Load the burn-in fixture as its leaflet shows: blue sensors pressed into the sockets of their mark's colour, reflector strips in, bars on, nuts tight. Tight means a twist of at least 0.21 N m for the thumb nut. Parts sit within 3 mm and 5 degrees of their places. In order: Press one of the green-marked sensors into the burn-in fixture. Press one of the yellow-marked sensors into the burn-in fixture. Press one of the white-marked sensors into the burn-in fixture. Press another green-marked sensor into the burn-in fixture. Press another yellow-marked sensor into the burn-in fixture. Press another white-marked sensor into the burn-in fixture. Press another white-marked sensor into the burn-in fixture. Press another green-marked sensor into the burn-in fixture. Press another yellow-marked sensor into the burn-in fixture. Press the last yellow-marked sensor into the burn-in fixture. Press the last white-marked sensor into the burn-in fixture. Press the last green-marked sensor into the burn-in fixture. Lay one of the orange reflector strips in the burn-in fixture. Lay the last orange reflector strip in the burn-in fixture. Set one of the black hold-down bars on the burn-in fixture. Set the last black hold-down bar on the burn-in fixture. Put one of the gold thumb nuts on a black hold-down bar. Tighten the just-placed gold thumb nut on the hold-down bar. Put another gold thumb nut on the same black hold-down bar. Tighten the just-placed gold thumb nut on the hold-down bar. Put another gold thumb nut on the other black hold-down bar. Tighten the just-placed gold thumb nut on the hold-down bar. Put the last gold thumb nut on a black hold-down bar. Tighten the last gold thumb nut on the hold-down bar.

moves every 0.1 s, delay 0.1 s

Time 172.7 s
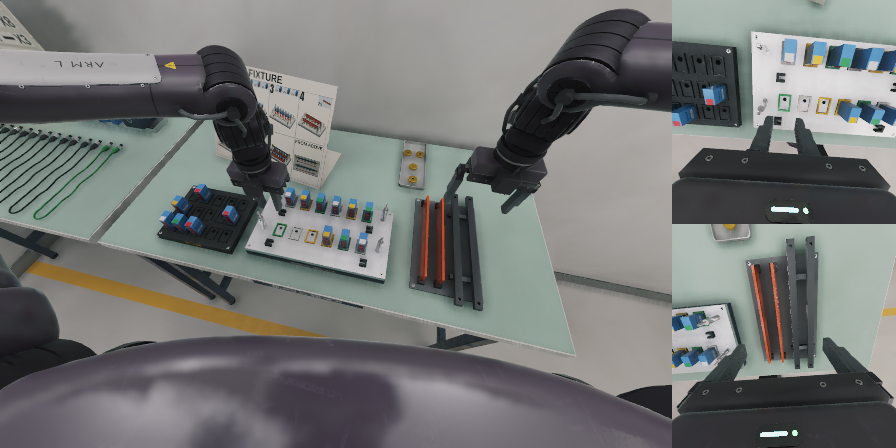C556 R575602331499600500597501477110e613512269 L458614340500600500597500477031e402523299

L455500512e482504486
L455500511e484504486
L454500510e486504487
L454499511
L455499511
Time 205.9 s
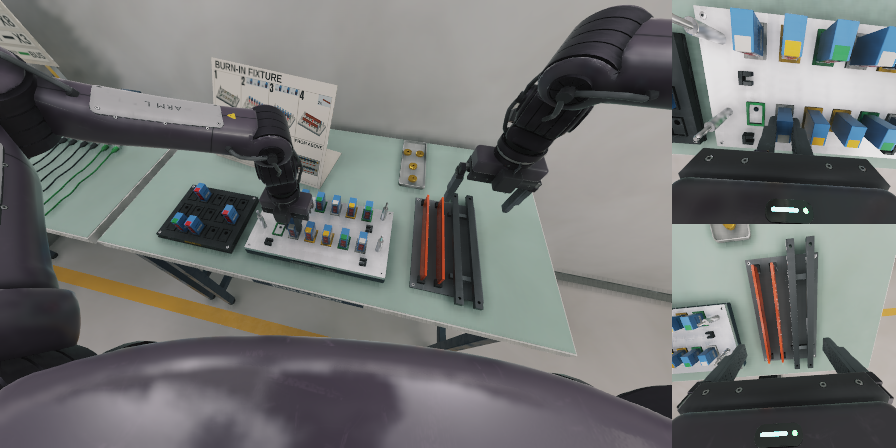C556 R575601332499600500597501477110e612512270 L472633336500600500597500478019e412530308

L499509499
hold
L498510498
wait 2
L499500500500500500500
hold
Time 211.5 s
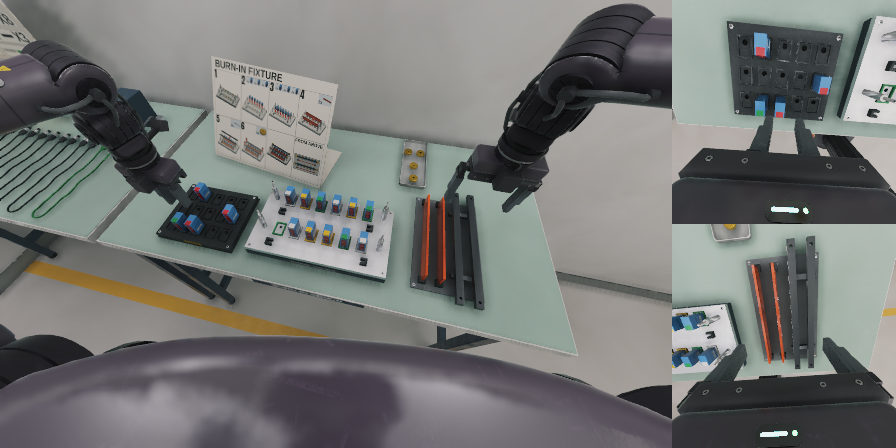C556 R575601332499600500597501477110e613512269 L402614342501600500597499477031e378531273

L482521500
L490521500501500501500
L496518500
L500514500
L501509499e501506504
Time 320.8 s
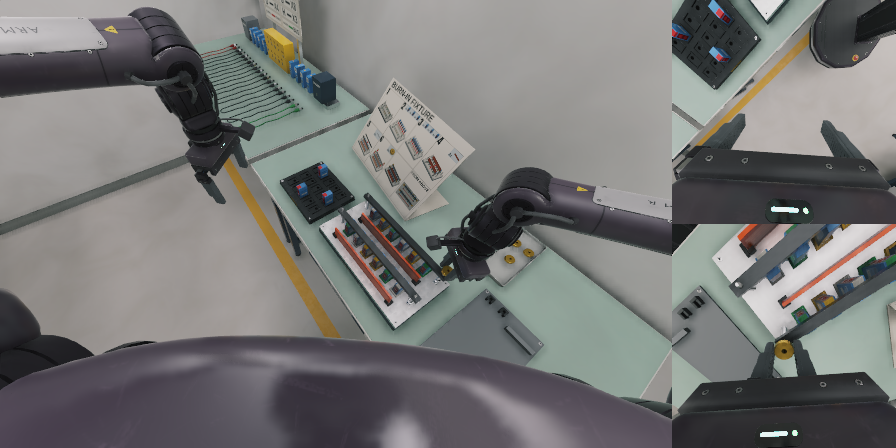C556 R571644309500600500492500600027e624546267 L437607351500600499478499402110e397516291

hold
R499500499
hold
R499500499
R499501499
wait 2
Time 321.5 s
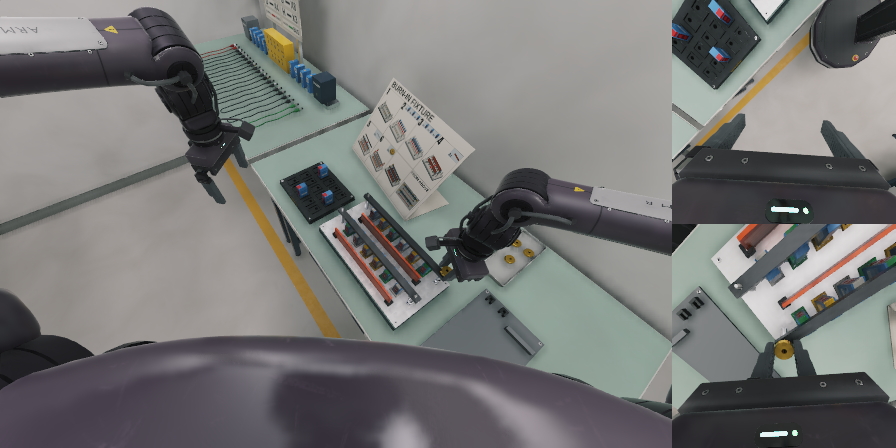C556 R570644309500600500492500600027e624546267 L437607351500600499478499402110e397516291

R500500499
hold
R499501498
hold
R499501499
hold
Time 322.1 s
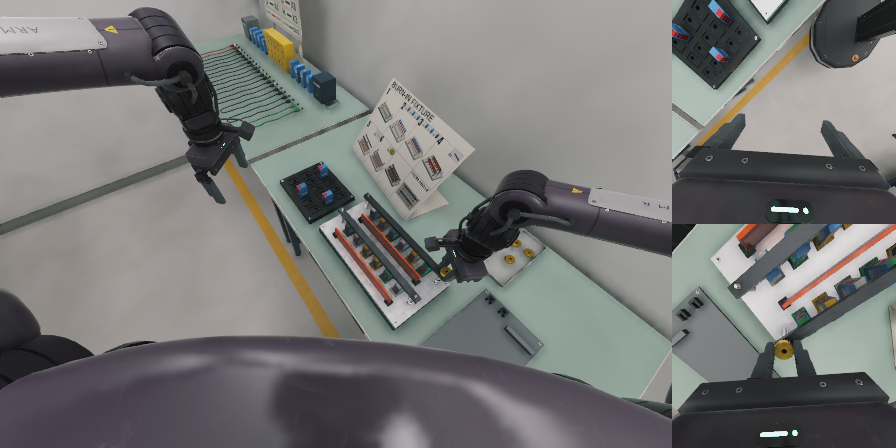C556 R570645309500600500492500600027e624546268 L437607351500600499478499402110e397516291

R499501499
hold
R499500499
R499501499
hold
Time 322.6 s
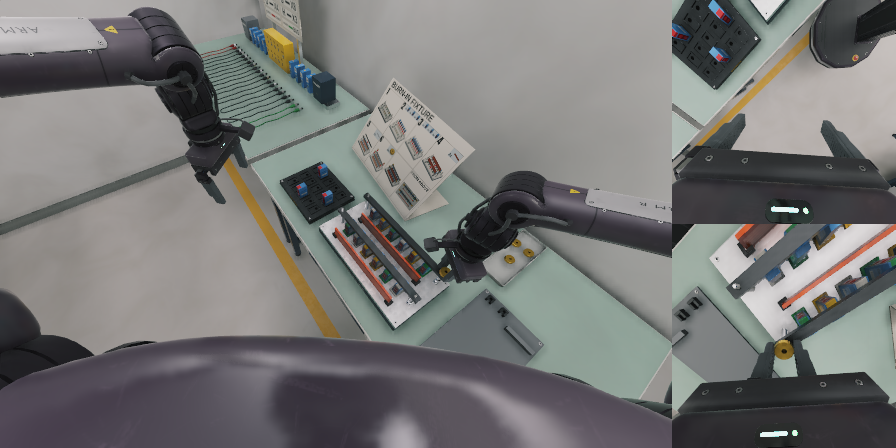C556 R570646309500600500492500600027e623546268 L437607351500600499478499402110e397516291

R499500499
R499499499
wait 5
R499500499500500500515
R499500499500500500508
hold
hold
hold
hold
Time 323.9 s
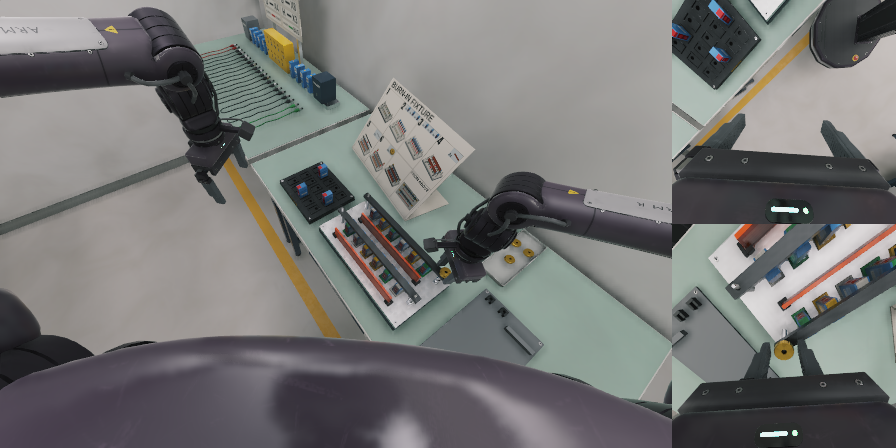C556 R570646310500600500492500600035e623547268 L437607351500600499478499402110e397516291

hold
R501499497
R502499497
hold
hold
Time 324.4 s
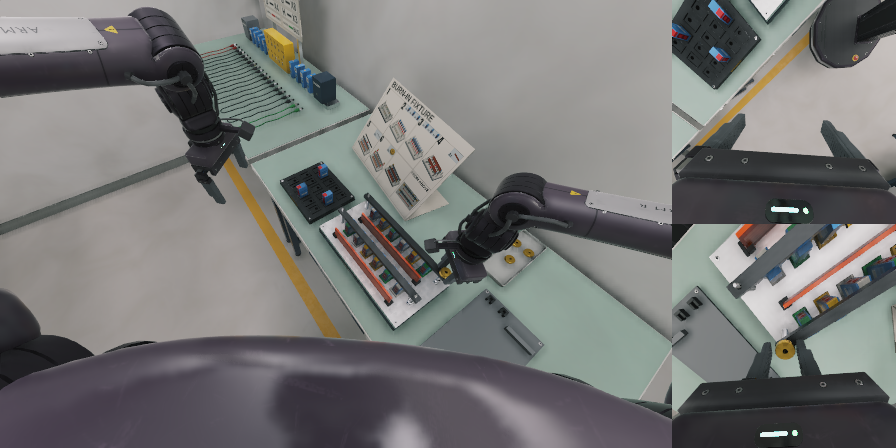C556 R570646309500600500492500600035e624547268 L437607351500600499478499402110e397516291

hold
hold
hold
R501500498
hold
hold
hold
R500499499500500500496
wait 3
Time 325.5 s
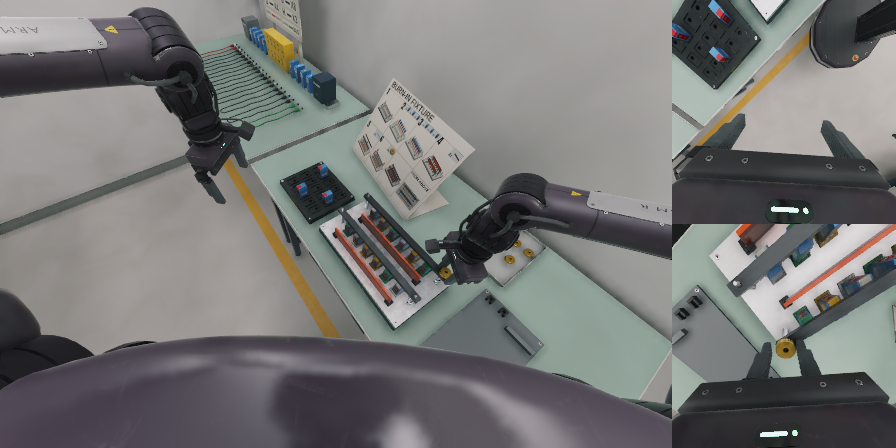C556 R571646309500600500492500600035e624547267 L437607351500600499478499402110e397516291

hold
R500500498500500500496
hold
R500500497500500500496
hold
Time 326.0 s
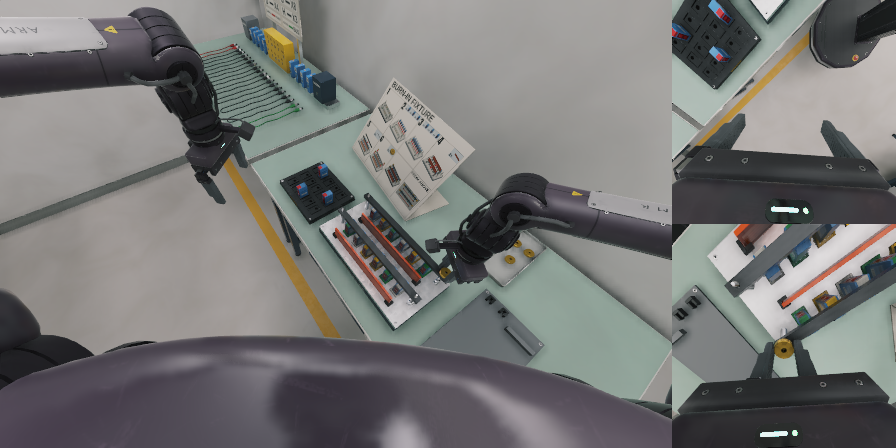C556 R571646309500600500492500600028e624547267 L437607351500600499478499402110e397516291

R500500498
hold
R500500498500500500506
hold
R500499498
hold
hold
R500499499
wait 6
R500499499500502500500
R500499499500508500500
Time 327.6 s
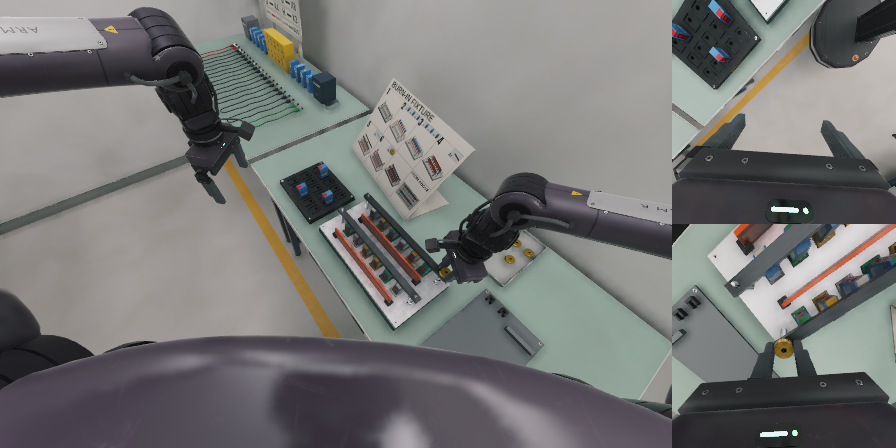C556 R571646309500600500493500600027e624547267 L437607351500600499478499402110e397516291

R500499499500513500500
R500499499500515500500
R500499499500515500500
R500499499500515500500
R500499499500515500500
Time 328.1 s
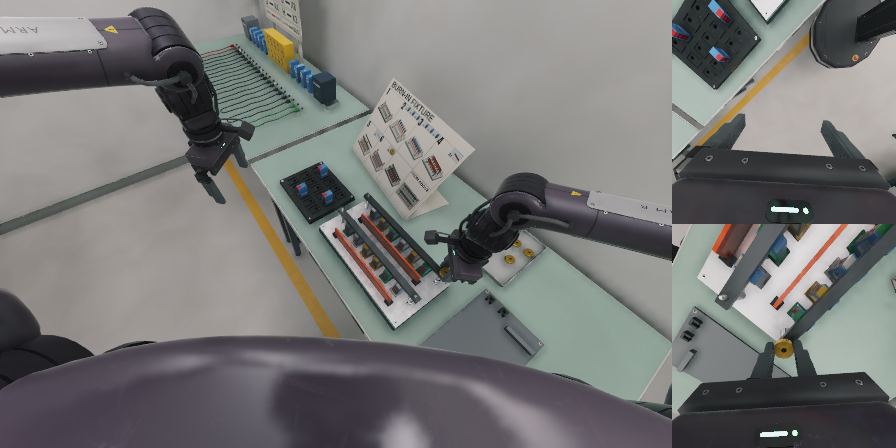C556 R571646309500600500518500598027e624547267 L437607351500600499478499402110e397516291

R500499499500515500500
R500499499500515500500
R500499499500515500500
R500499499500515500500
R500499499500515500500
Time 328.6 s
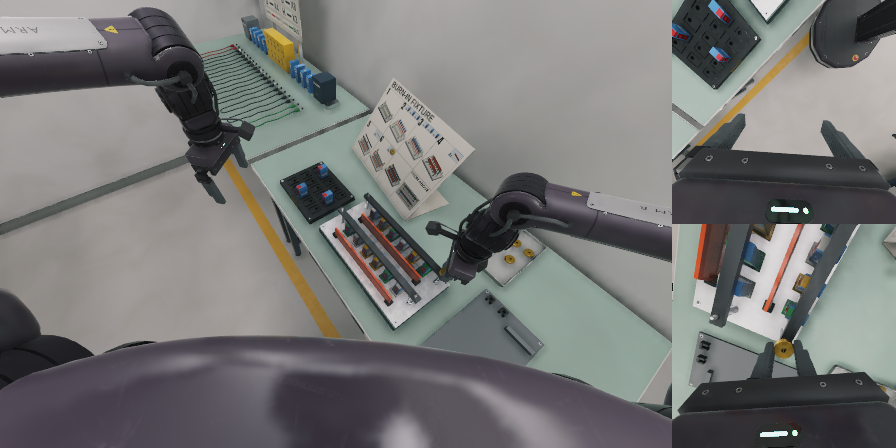C556 R571646309500600500545500589027e624548267 L437607351500600499478499402110e397516291

R500499499500515500500
R500499499500515500500
R500499499500514501500
R500499499500514501500
R500499498500515500500
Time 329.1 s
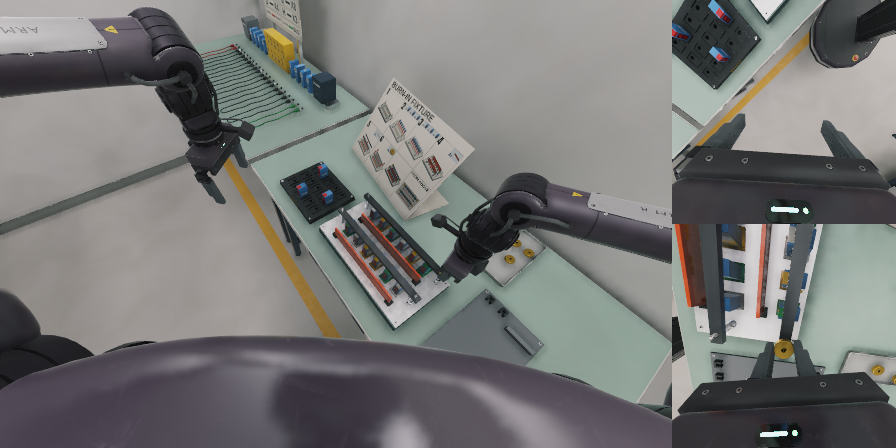C556 R571646309499600500569500573027e624549266 L437607351500600499478499402110e397516291

R500499498499515500500
R500499498499513500500
R500499498500507500500
hold
hold
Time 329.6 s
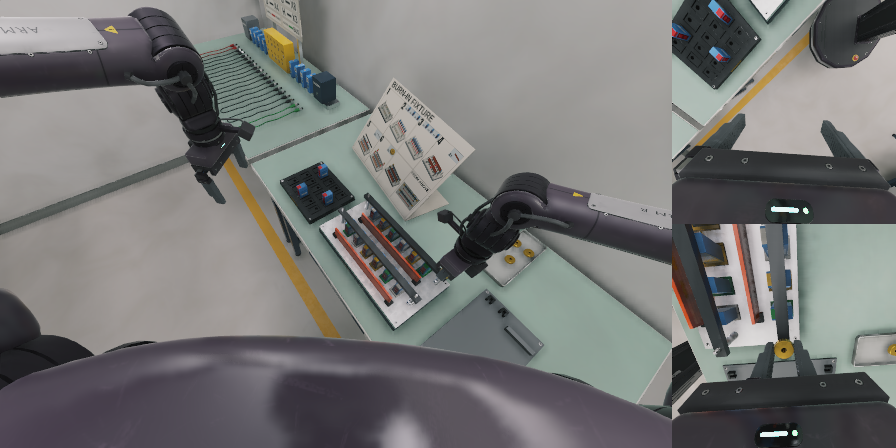C556 R571646309499600500582501557027e625550266 L437607351500600499478499402110e397516291

R500499499500504500500
R500499499500516500500
R500499499500526500500
R500499499500529500500
R500499498500530500500
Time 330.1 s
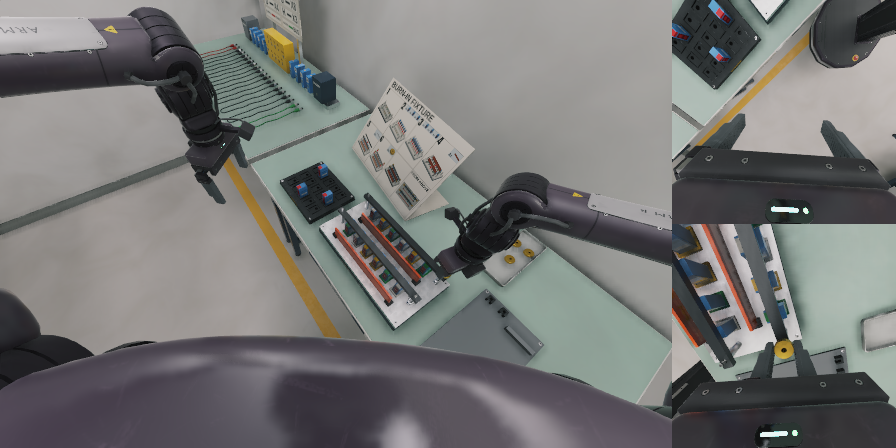C556 R571646309499600500595501532027e625551266 L437607351500600499478499402110e397516291

R500499498500530500500
R500499498499526500500
R500499498499515500500
hold
hold
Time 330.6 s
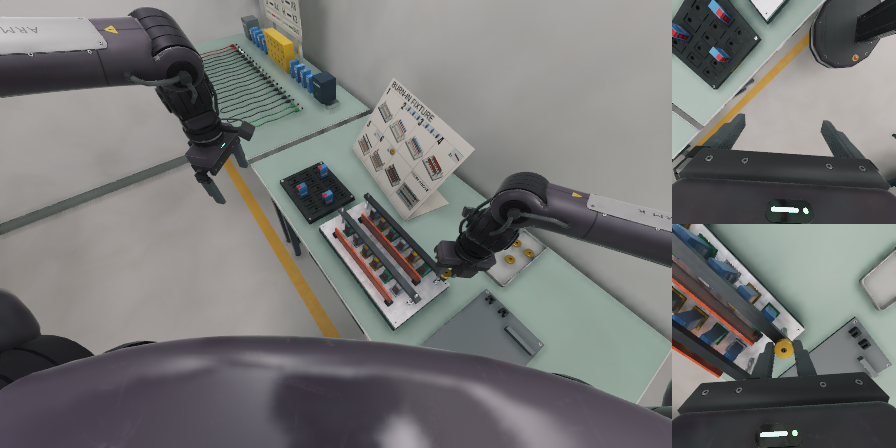C556 R571646309499600500600501490027e625552265 L437607351500600499478499402110e397516291

R500499499500500500515
hold
hold
hold
hold
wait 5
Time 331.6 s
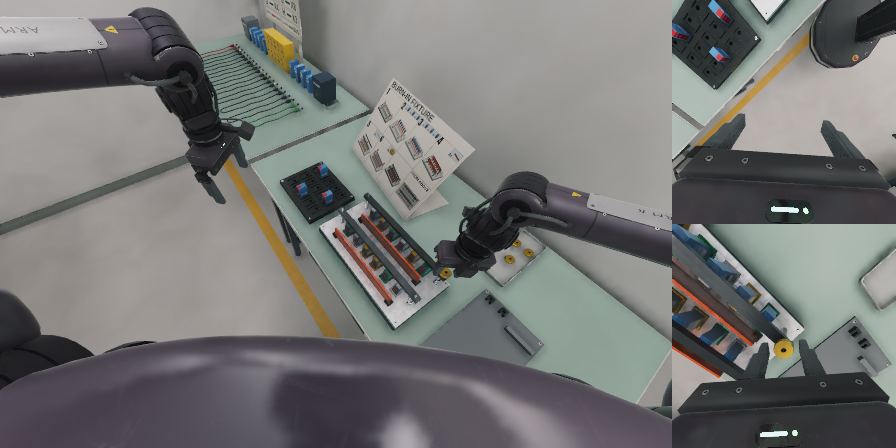C556 R571646309499600500600501490042e625552266 L437607351500600499478499402110e397516291

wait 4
R500500499500496500500
R500500498500485500500
R499499498500474500500
R500499499501470500500
R500499499501470500500
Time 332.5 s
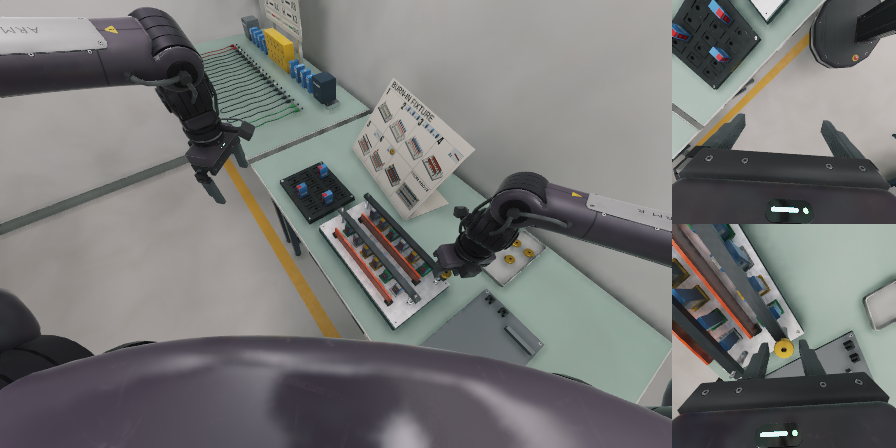C556 R571646309499600500598501518042e624552266 L437607351500600499478499402110e397516291

R500499499500470500500
R500499499500470500500
R500500499500470499500
R500500499500470499500
R500499499501470500500
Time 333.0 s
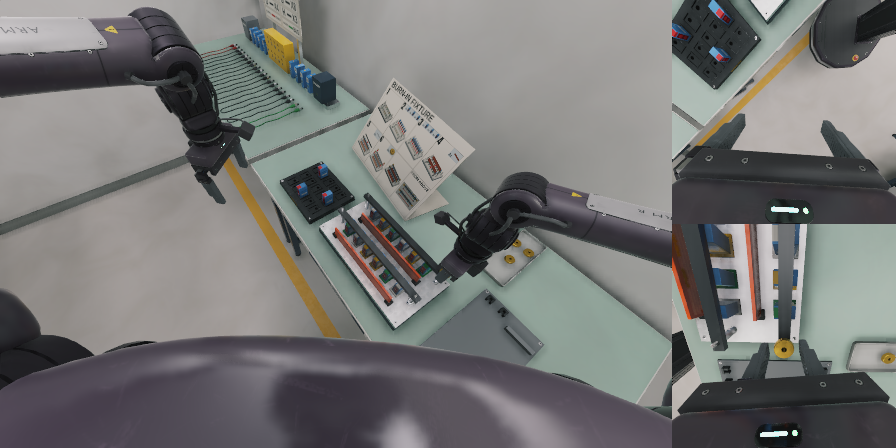C556 R571646309500600500572500569042e624552266 L437607351500600499478499402110e397516291

R500499499501470500500
R500499499500470500500
R500499499500470500500
R500500499500470500500
R499500499500470500500
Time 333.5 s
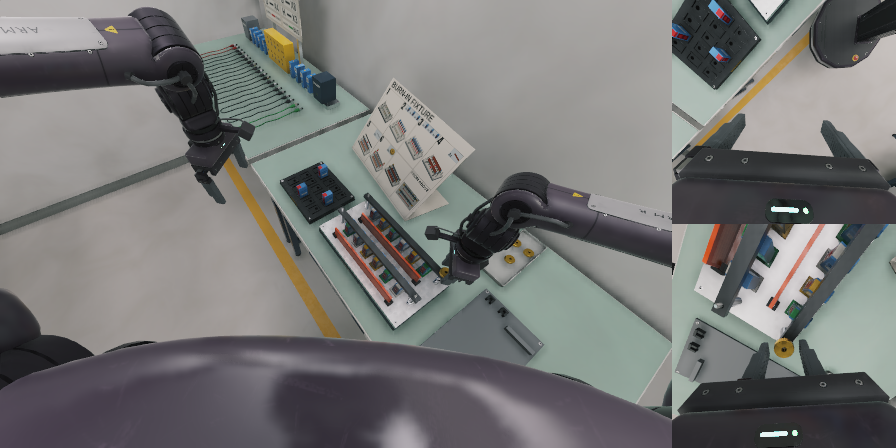C556 R571646309500600500522500597042e625551266 L437607351500600499478499402110e397516291

R499499499501470500500
R500499499501470500500
R500499499500470500500
R500499499500470500500
R500499499500470500500
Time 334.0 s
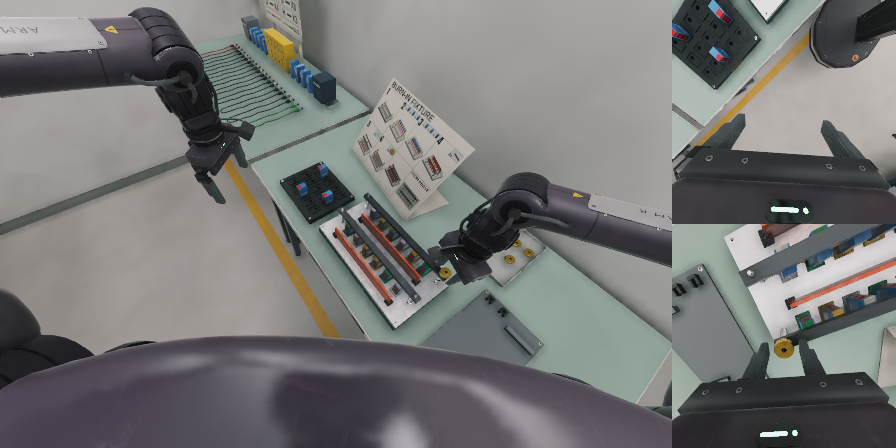C556 R571646310499600500460500592042e625551266 L437607351500600499478499402110e397516291

R500500499500471500500
R500500499501471500500
R500499499501470500500
R500499499500470499500
R499499499500470499500
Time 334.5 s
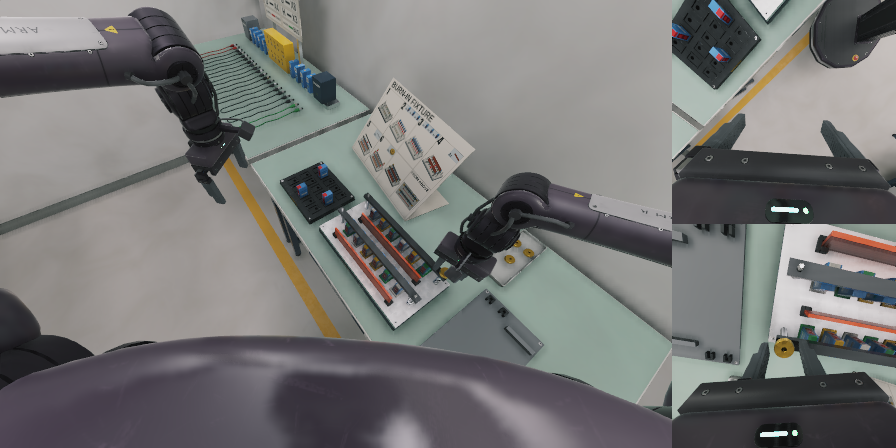C556 R571646310500600500420500559042e625551265 L437607351500600499478499402110e397516291

R499500499500470500500
R500500498500470500500
R500499498501474500500
R500499499501485500500
hold
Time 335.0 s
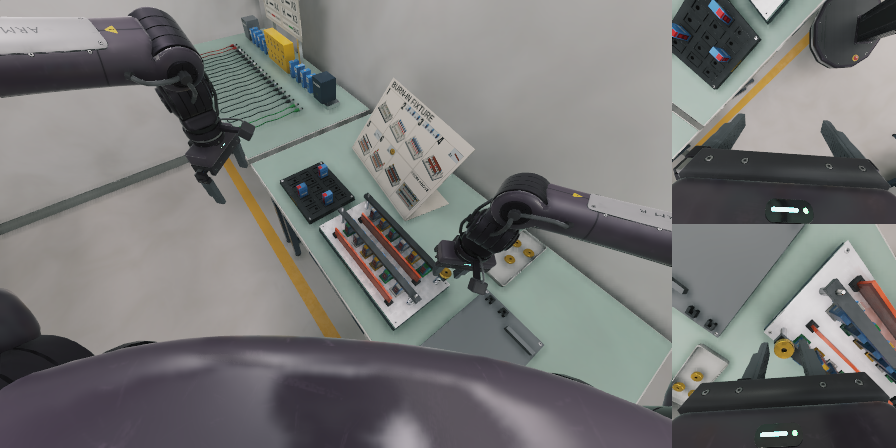C556 R570646309500600501401500511042e625551266 L437607351500600499478499402110e397516291

hold
hold
hold
hold
R499499499
hold
hold
R500500499500500500496
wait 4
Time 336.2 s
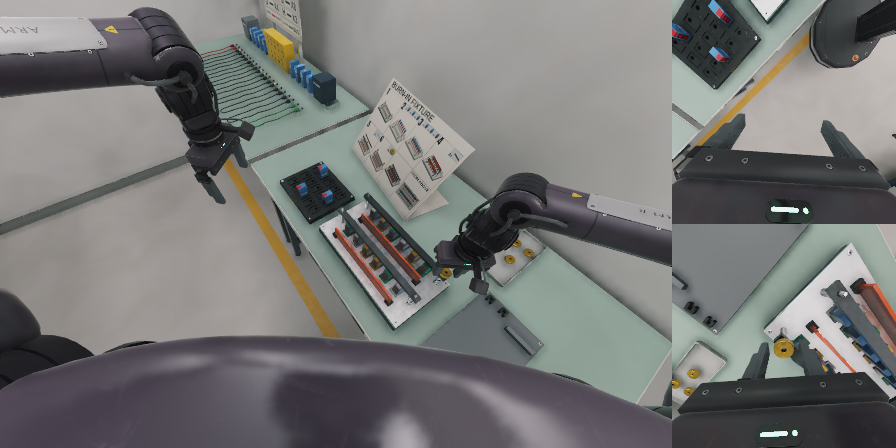C556 R570647310500600501400500510042e624551266 L437607351500600499478499402110e397516291

R500499499500500500496
hold
R500499499500500500496
hold
R500499499500500500496
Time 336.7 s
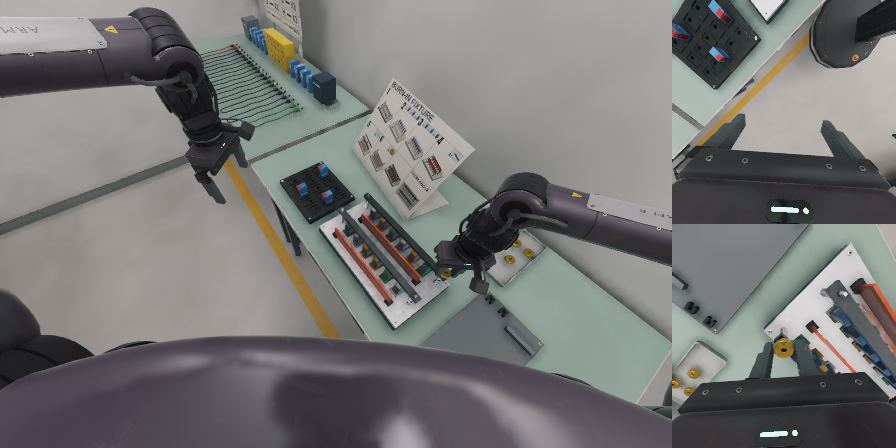C556 R570646310500600501400500510030e624551266 L437607351500600499478499402110e397516291

hold
R500499499500500500496
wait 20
R500499499500505500500
R500499499500520500500
R500499499500533500500
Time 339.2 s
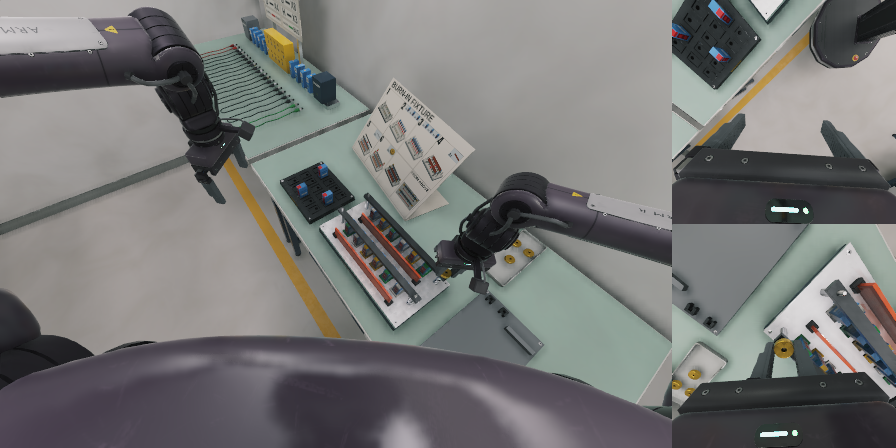C556 R571646310500600500401500513027e624551266 L437607351500600499478499402110e397516291

R500499499500538500500
R500499499500539500500
R500499499500539500500
R500499499500539500500
R500499499500539500500
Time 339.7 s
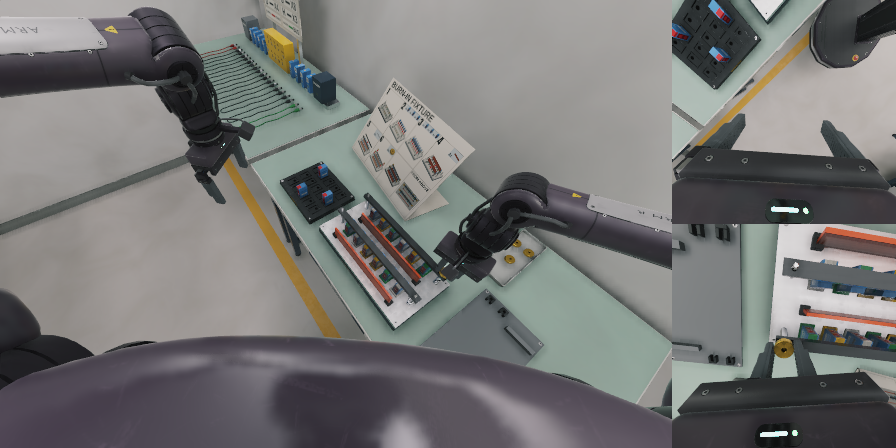C556 R571646310500600500433500574027e625553265 L437607351500600499478499402110e397516291

R500499499500539500500
R500499499500538500500
R500499499500538500500
R500499499500539500500
R500499499500539501500
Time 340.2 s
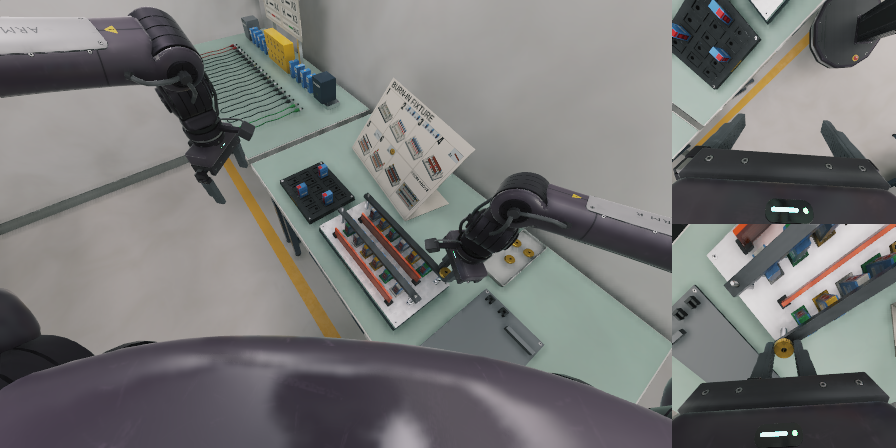C556 R571646309500600500500500600027e625555265 L437607351500600499478499402110e397516291

R500499499500539501500
R500499499500539500500
R500499499500539500500
R500499499500538500500
R500499499500538500500
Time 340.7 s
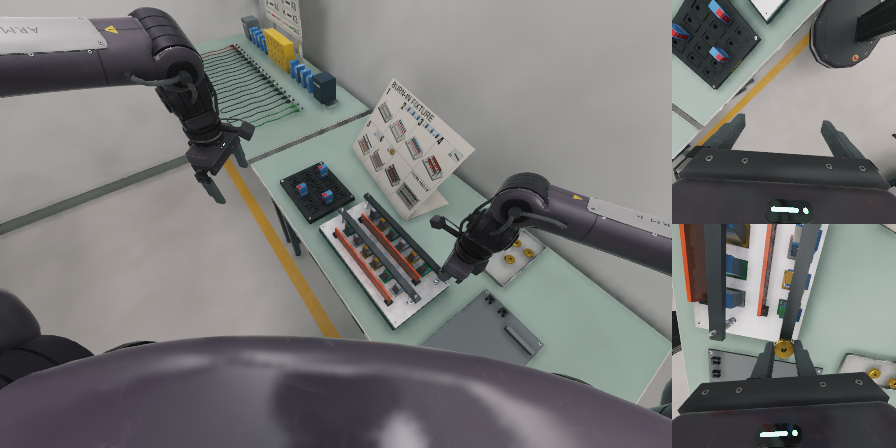C556 R571647309499600500569500573027e625556264 L437607351500600499478499402110e397516291

R500499499499539500500
R499499499499539500500
R499499499500539500500
R499499499501534501500
R500499499500519500500
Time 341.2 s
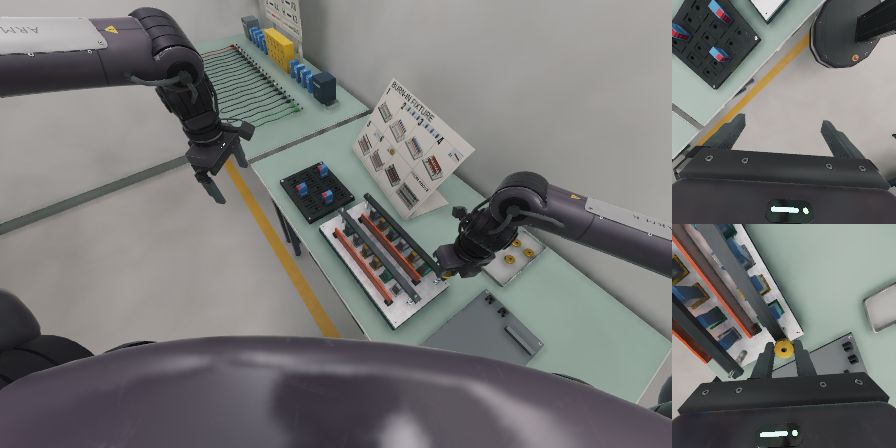C556 R571647309500600500600500507027e624558264 L437607351500600499478499402110e397516291

R500499499500506500500
hold
hold
R500499499500500500515
hold
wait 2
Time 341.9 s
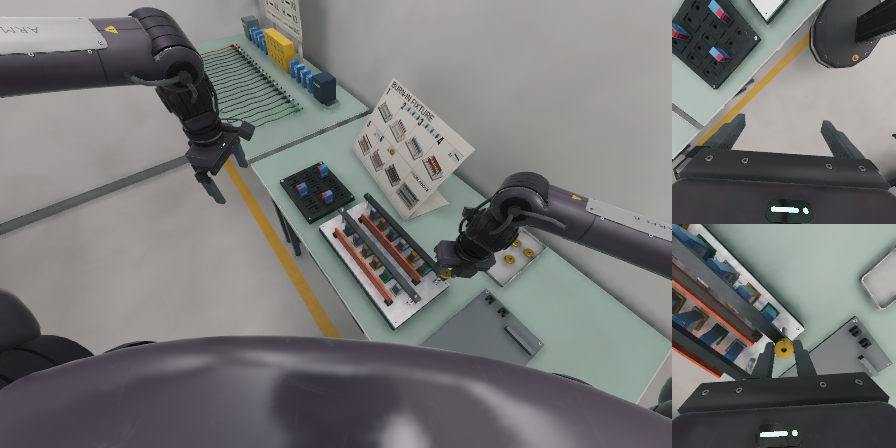C556 R571647309499600500599501489027e625558264 L437607351500600499478499402110e397516291

hold
hold
hold
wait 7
R500500499500496500500
R500500499500485500500
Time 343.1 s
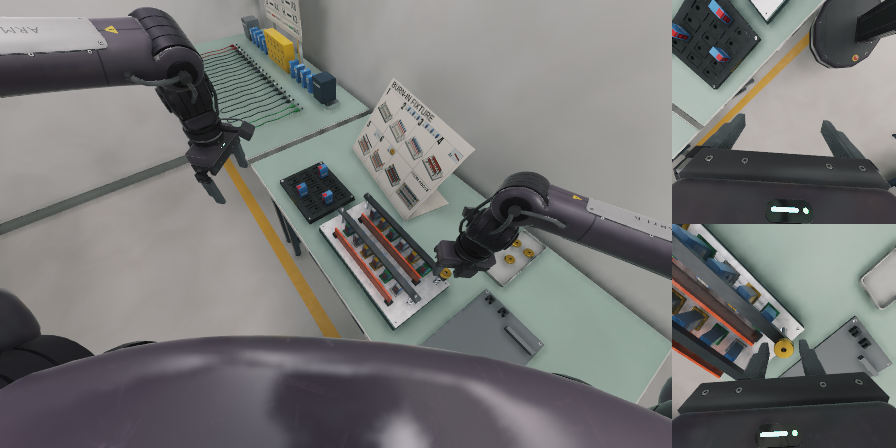C556 R571646309499600500600501490042e625558264 L437607351500600499478499402110e397516291

R499499499500474500500
R499499499501470500500
R500499498501470500500
R500500498500470500500
R500500499500470500500
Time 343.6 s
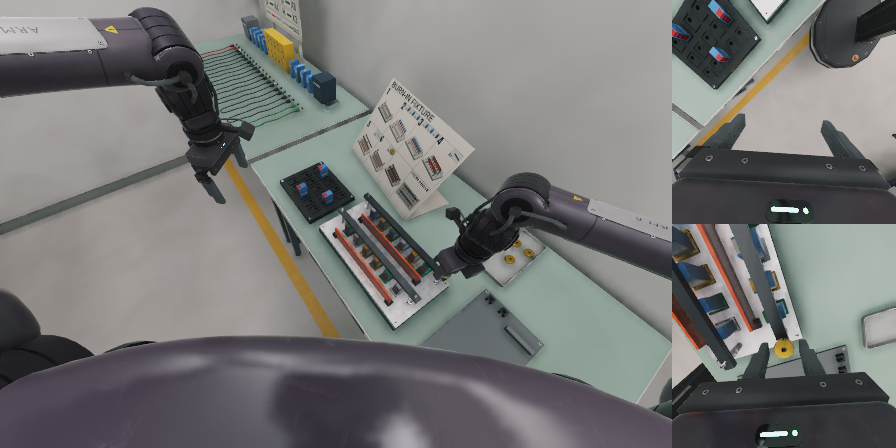C556 R571646309499600500592501540042e625558263 L437607351500600499478499402110e397516291

R500499499500470500500
R500499499500470499500
R500499499500470499500
R500499499501470500500
R500500499501470500500
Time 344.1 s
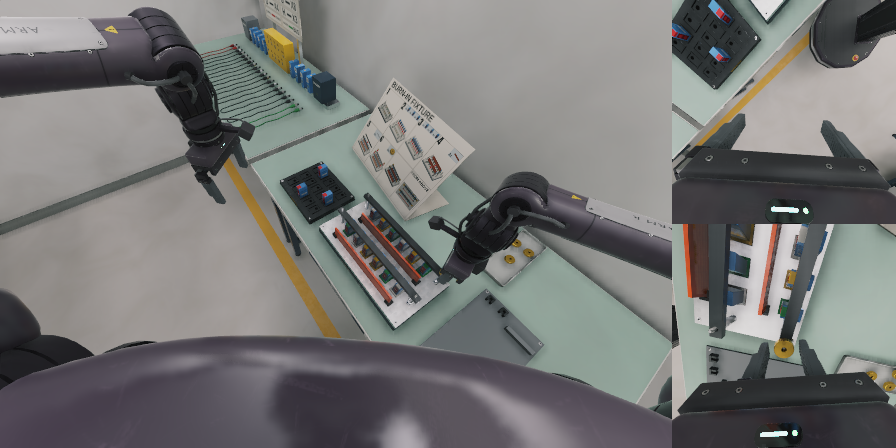C556 R571646309500600500555500584042e625558264 L437607351500600499478499402110e397516291

R500500498500470500500
R500499499500470500500
R500499499500470500500
R500499499500471500500
R499499500500471500500
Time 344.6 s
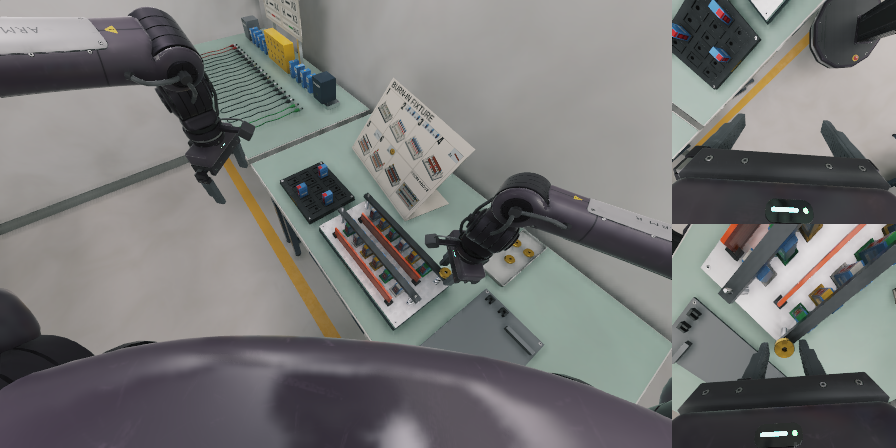C556 R571647309500600500500500600042e625558263 L437607351500600499478499402110e397516291

R499500500501470500500
R500500499501470500500
R500499498500470500500
R499499499500470500500
R500499499501470500500
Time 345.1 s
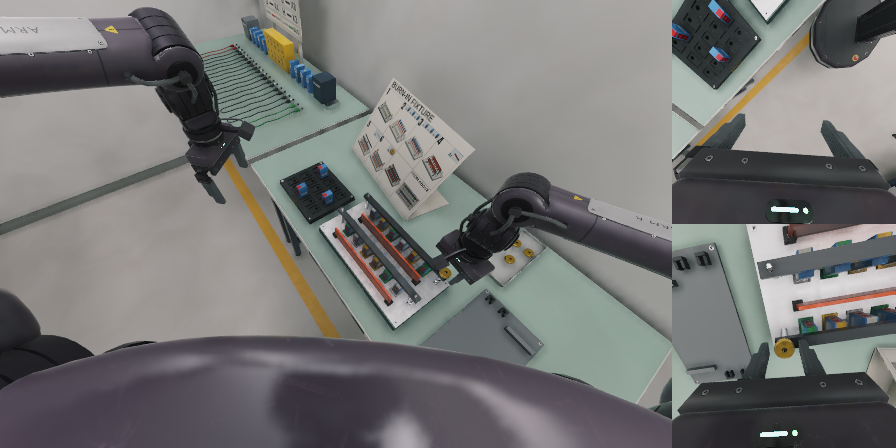C556 R571647309500600500445500584042e625558263 L437607351500600499478499402110e397516291

R500499499501470500500
R500499499500470500500
R499499499500470500500
R499500499501470500500
R499500499501470500500
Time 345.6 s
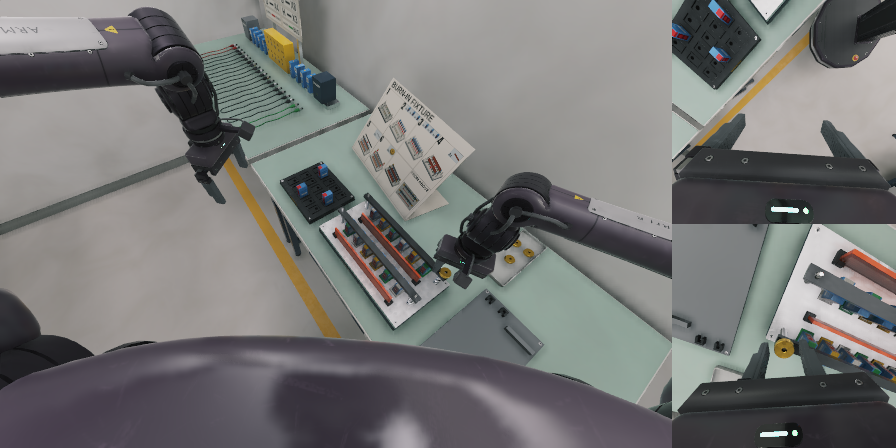C556 R570647309499600501406499534042e625557263 L437607351500600499478499402110e397516291

R500499499500474499500
R500499499500485500500
R500500499500496500500
hold
hold
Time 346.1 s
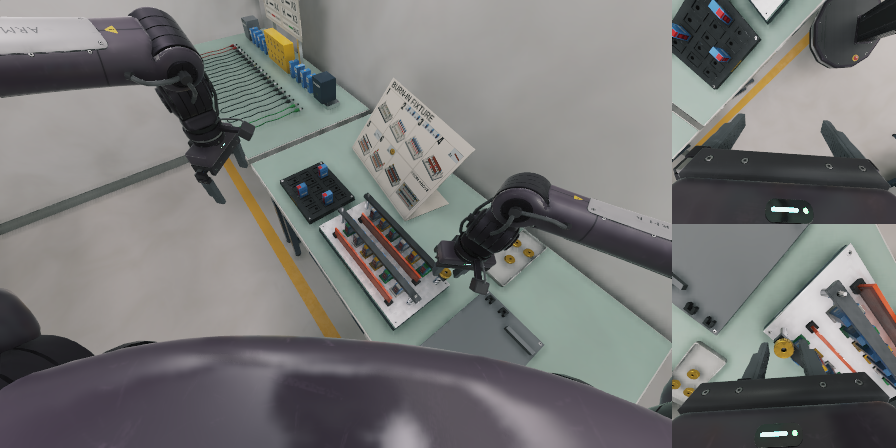C556 R570647310500600501401500510042e625557263 L437607351500600499478499402110e397516291

hold
hold
hold
R500499499500500500496
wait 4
R500499499500500500496
hold
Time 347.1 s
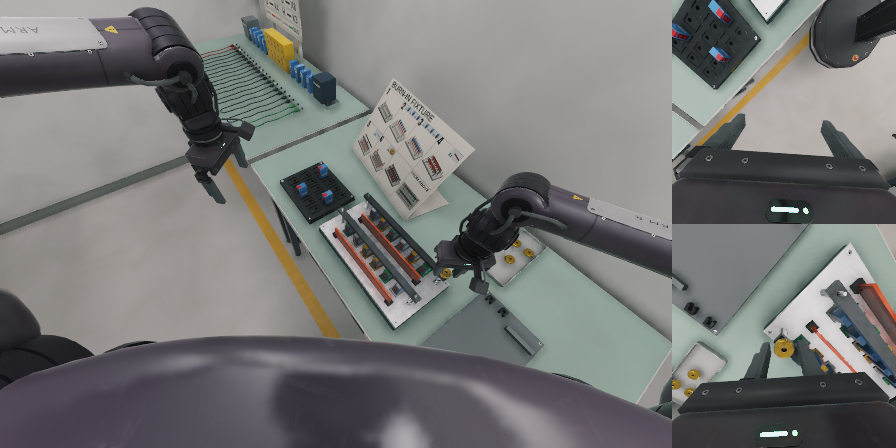C556 R570647309500600500401500510034e625557264 L437607351500600499478499402110e397516291

R500500499500500500496
hold
R499499499500500500496
R499499499
R500499499501500500496
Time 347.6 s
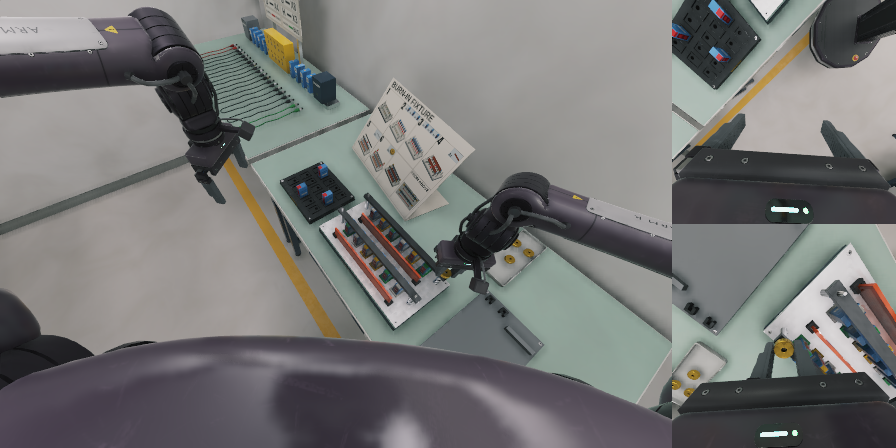C556 R570647309500600500401500510028e625557264 L437607351500600499478499402110e397516291

hold
R500499499500500500500
hold
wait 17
R500499499500505500500
R500499499500520500500
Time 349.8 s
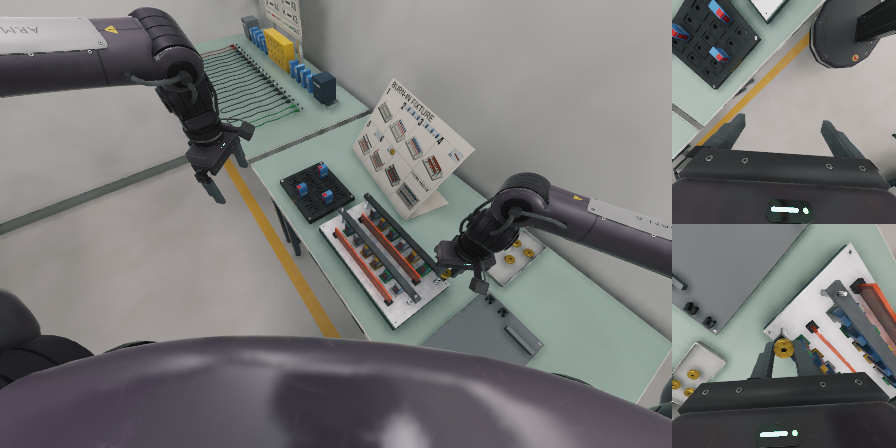C556 R571647310500600501401500510027e625557263 L437607351500600499478499402110e397516291

R500499499500533500500
R500499499500538500500
R500499499500539500500
R500499498500539500500
R500499498500539500500
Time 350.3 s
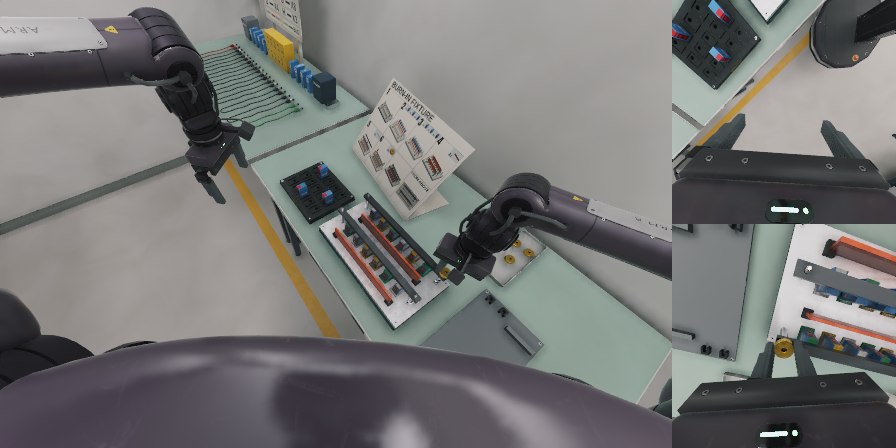C556 R571647310500600501423500563027e625558263 L437607351500600499478499402110e397516291

R500499498500539500500
R500499498500538500500
R500499499500539501500
R500499499500539501500
R500499499500539500500
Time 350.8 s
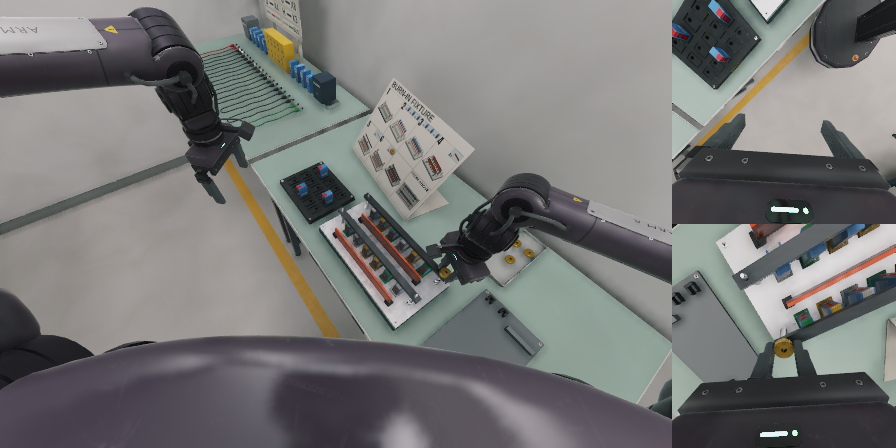C556 R571647309500600500486500599027e625560262 L437607351500600499478499402110e397516291

R500499499499539500500
R500499499499539500500
R500499499500539500500
R500499499500538500500
R500499499500539500500
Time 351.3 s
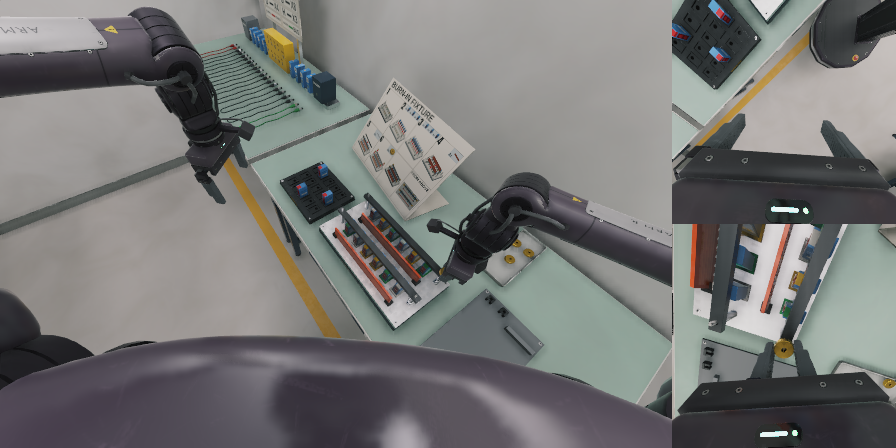C556 R571647309500600500557500582027e625561262 L437607351500600499478499402110e397516291

R500499499500539500500
R500499499500539500500
R500499499500539500500
R500499499500538500500
R500499499500534500500
